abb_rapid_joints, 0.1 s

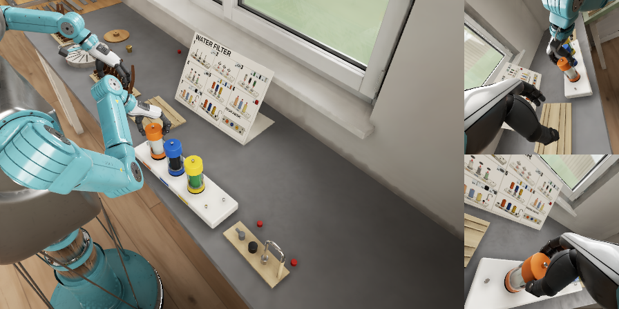R joints 31 -10 -57 93 -22 -115 81, 410 23 153, 0 0 -100, 82 -57 0, 52, tips 15 12 124, 23 79 125, 6 79 125. L joints 73 73 -81 117 87 -47 -14, 422 252 234, 0 0 -100, -58 82 0, 62, tips 15 -8 125, 24 -85 126, 6 -85 126. Torso joints 385. Base. Camera 3 -773 948, 48 49 -73, 71 -70 0
T_ROB_R: MoveAbsJ [31.4,-10.4,-56.8,93.0,-22.1,-115.5,80.8], vmax, fine, tool0;
T_ROB_R: g_MoveTo 51.5;
T_ROB_R: Set_thumb [14.9,12.3,124.4];
T_ROB_R: Set_index [23.3,79.0,125.5];
T_ROB_R: Set_middle [6.2,78.6,125.3];
T_ROB_L: MoveAbsJ [73.1,72.6,-80.6,117.2,87.4,-46.9,-13.6], vmax, fine, tool0;
T_ROB_L: g_MoveTo 62.5;
T_ROB_L: Set_thumb [14.7,-7.9,124.7];
T_ROB_L: Set_index [24.0,-85.5,125.6];
T_ROB_L: Set_middle [6.3,-85.3,125.8];
Set_torso [385.1];
Set_base [0.0,0.0,0.0];

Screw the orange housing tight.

T_ROB_R: MoveAbsJ [31.4,-10.7,-56.8,92.6,-22.0,-115.4,80.8], vmax, fine, tool0;
T_ROB_R: g_MoveTo 54.9;
T_ROB_R: Set_thumb [14.8,9.8,124.5];
T_ROB_R: Set_index [23.3,80.9,125.6];
T_ROB_R: Set_middle [6.2,80.5,125.3];
T_ROB_L: MoveAbsJ [73.0,72.6,-80.6,117.2,87.4,-46.9,-13.6], vmax, fine, tool0;
T_ROB_L: Set_thumb [14.8,-8.0,124.7];
T_ROB_L: Set_index [23.8,-86.1,125.6];
T_ROB_L: Set_middle [6.3,-85.5,125.8];
Set_base [0.1,0.0,0.0];
